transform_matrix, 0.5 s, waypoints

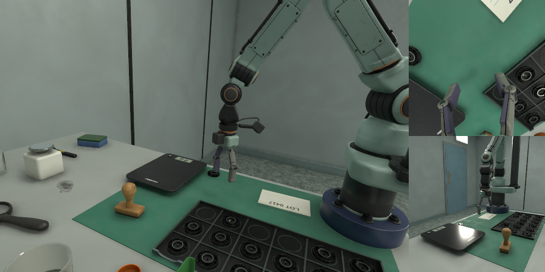R 323 76 76, 0 0 -100, -85 52 0, 54. Camera 142 593 338, 41 -86 -30, -89 -44 6
matrix: -0.521 -0.853 -0.002 0.323 -0.853 0.521 0.000 0.076 0.000 0.002 -1.000 0.076; gripper: 0.054

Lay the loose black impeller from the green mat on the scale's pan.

matrix: -0.896 -0.445 -0.003 0.390 -0.445 0.896 -0.004 -0.027 0.004 -0.002 -1.000 0.060
